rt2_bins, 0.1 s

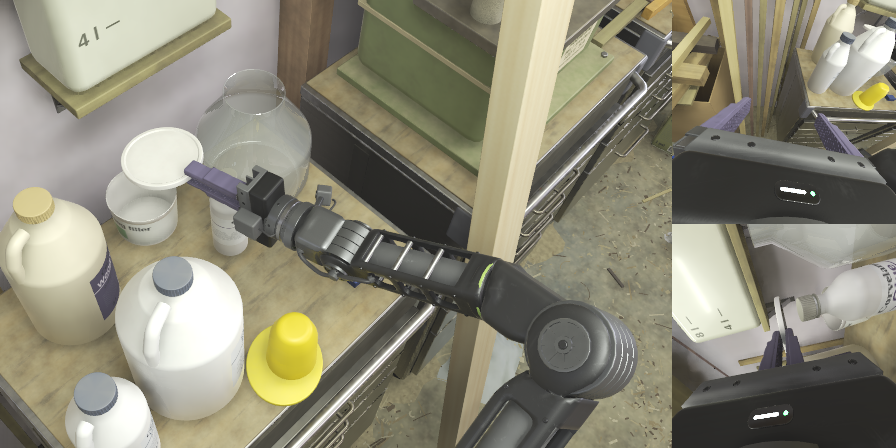R 324 -723 218, 82 -56 -12, -10 7 -99, 9. L 375 -1 228, 42 -70 -57, -84 -54 3, 110. Camera 226 -75 1064, -10 -55 -83, -99 4 10

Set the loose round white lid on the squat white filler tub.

0 137 125 118 132 133 123 255 128 128 128 128 128 128 0
